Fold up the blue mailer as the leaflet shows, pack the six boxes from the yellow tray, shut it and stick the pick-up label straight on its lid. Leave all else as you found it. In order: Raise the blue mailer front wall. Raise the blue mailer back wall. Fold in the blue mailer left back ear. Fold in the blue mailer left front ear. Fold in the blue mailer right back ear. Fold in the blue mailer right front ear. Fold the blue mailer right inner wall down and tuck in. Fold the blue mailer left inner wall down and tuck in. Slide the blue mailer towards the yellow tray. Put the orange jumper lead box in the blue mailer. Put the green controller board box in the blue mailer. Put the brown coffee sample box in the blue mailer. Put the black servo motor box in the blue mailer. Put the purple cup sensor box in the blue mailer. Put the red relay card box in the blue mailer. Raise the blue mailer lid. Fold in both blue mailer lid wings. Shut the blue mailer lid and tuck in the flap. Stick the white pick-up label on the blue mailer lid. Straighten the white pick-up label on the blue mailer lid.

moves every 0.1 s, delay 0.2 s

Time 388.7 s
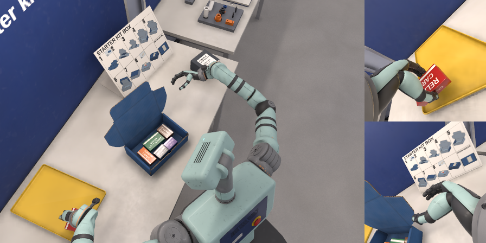C559 R497788474428529437442526578050t513508605i518571605m504571605e598793441 L392816328498600501597502475047t513491604i517432605m503431605e431751251

L530483533500510500500
L530482532500509500500
L530481533500509499500
L530486534500509499500
L530492535500508500500
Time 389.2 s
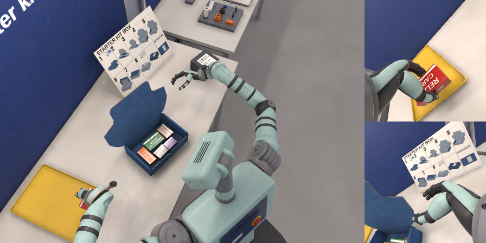C559 R497788474428529437442526578050t513508605i518571605m504571605e598793441 L408806346498600501591502458047t513491604i517432605m503431605e425746261

L529496536501508500500
L529497536501508499500t499486498i500509499
L530498536500507500500e495487548
L531498535501507500500
L530498535501507500500
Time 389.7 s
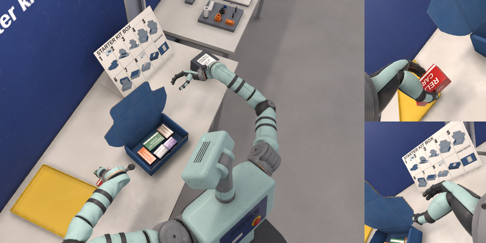C559 R497788474428529437442526578050t513508605i518571605m504571605e598793441 L423803364499600501584502446047t513491604i517432605m503431605e419740282

L530498535501506500500
L530500535501505499500
L529501536500504499500
L528501536500503500500
L528500536501502500500t502486499
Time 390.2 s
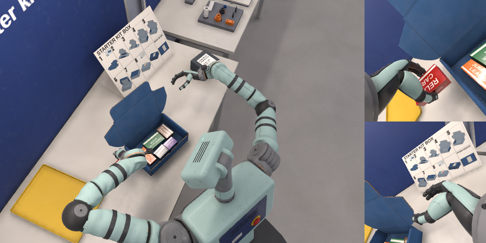C559 R497788474428529437442526578050t513508605i518571605m504571605e598794441 L442804386499600501577502436047t512491604i517432605m503431605e421735309

L528499536501502500500
L528498537501503500500
L528499537501503500500
L528502536501502500500
L525512533
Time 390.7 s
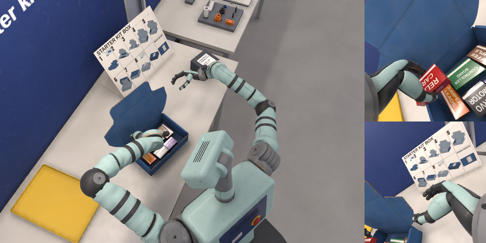C559 R497788474428529437442526578050t513508605i518571605m504571605e598794441 L458805407499600500574501432047t513491604i517432605m503432605e431733334

L519523526
L509531514
L501532503
L498525498
L498515497501501500500
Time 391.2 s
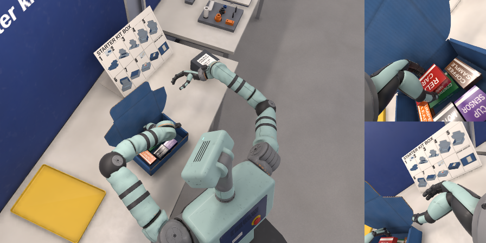C559 R497788474428529437442526577050t513508605i518571605m504571605e598794441 L468816421498600500573501432047t513491604i517432605m503432605e441741352

L499507497
L500503498
hold
hold
Lt500489499i500507499m500504499
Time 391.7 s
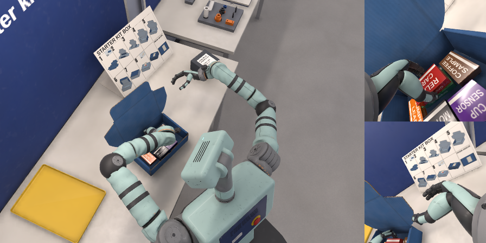C559 R497788474428529437442526578050t513508605i518571605m504571605e598794441 L468823421498600501572502431047t513491604i517432605m503432605e441747353

Lt500496500i500502500m500501500
Lt500501500i500499500m500499500
Lt500501500i500499500m500499500
Lt500502500i500498500m500498500
Lt500502500i500498500m500497500
Lt500504500i500496500m500496500
hold
Lt500501500i500497500
hold
L500497499
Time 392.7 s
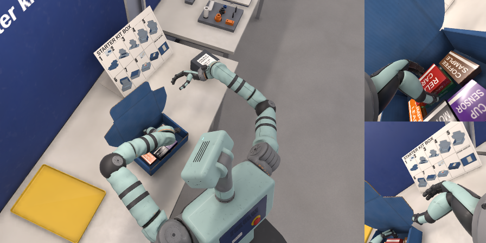C559 R497788474428529437442526577050t513508605i518571605m504571605e598794441 L468823421499600501572502431057t513497604i518427605m503427605e440747353

L500490499
L500480499
L500471497501500500500
L500468496502501501500
L500478497
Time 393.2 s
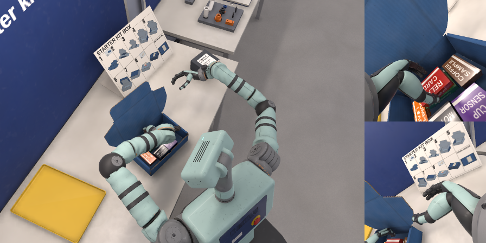C559 R497788474428529437442526577050t513508605i518571605m504571605e598794441 L468819421499600502572502431058t513496604i518426605m503426605e440744352

hold
hold
hold
hold
hold
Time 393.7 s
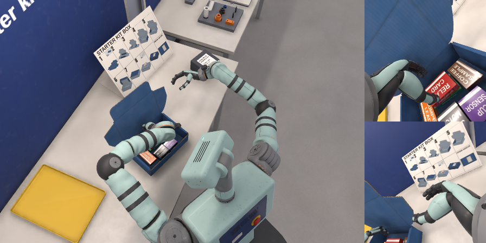C559 R497788474428529437442526577050t513508605i518571605m504571605e598794441 L468811420498600503572504430058t513496604i518426605m503426605e440739350

L499498498
L499498497
hold
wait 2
R495496496501499499500 L500481497501501501500
R490494494503498497500 L499464495503502503500
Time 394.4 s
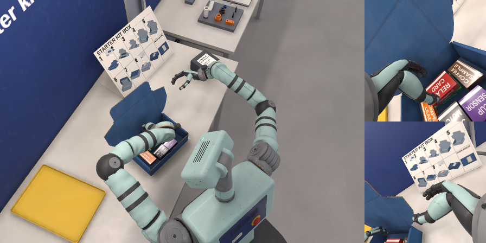C559 R497788474428529437442526578050t513508605i518571605m504571605e598794441 L468811420498600503572504430058t513496604i518426605m503426605e440739349

R486491491505497495500 L497458493504502504500
R484489490505497494500 L494459494503503503500
R481488490505497494500 L490460497503503503500
R479489489506497494500 L488461500503502503500
R480491487505497495500 L486461501504502503500e497487485
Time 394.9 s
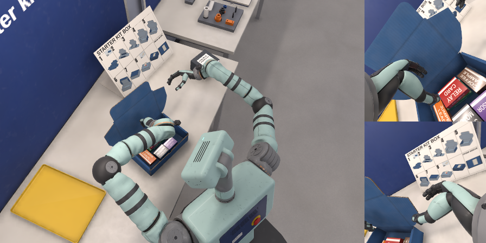C559 R492786471433537436441526577050t513508605i518571605m504571605e593790443 L466794418493599508569510428058t513496604i518426605m503426605e439730342

R481492485503498496500 L485461501504503504500
R482494483503499497500 L486461500504503504500
R482497483502499498500 L486462499504502503500
R482497483501500499500 L486461500503502503500
R483498482502500499500 L486463502503503504500
